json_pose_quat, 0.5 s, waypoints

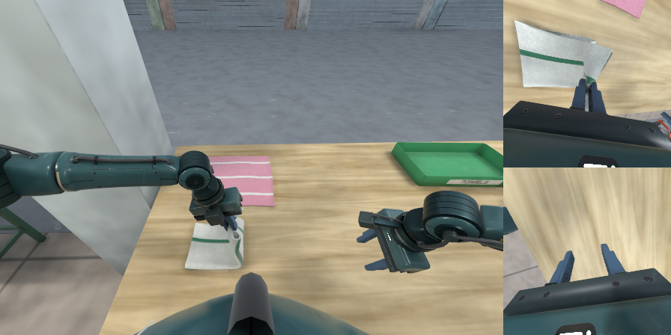R 327 -272 918, 18 15 -97, 98 -2 18, 51. L 402 55 915, 1 -27 -96, -1 -96 27, 7. Base. Head 0 42. Camera 113 0 1381, 74 0 -67, 0 -100 0
{"right": {"position": [0.327, -0.272, 0.918], "rotation": [0.008, 0.704, 0.700, 0.118], "gripper": 0.051}, "left": {"position": [0.402, 0.055, 0.915], "rotation": [0.136, 0.991, -0.004, 0.007], "gripper": 0.007}, "base": [0.000, 0.000, 0.000], "head": [-0.001, 0.734]}

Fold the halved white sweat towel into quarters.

{"right": {"position": [0.326, -0.272, 0.918], "rotation": [0.007, 0.704, 0.701, 0.113]}, "left": {"position": [0.402, 0.095, 0.885], "rotation": [0.198, 0.980, -0.003, 0.004], "gripper": 0.006}, "base": [0.001, 0.000, 0.000]}
